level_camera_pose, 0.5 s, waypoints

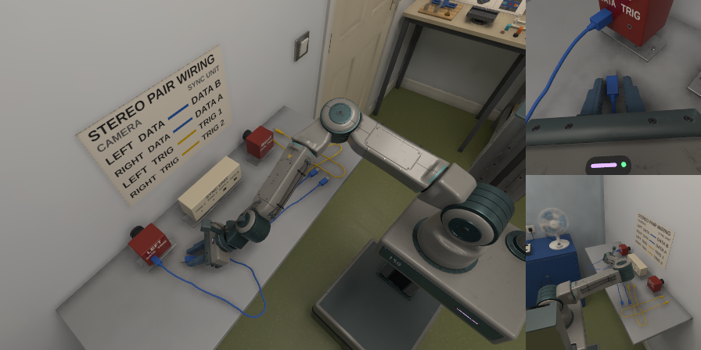R -232 805 327, -81 57 -13, -16 0 99, 26. Base. Camera 821, -3 80 61, 100 4 0
R442701332419557487484500599026 B500500500

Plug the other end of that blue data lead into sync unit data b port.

R442700332418557490488500599000
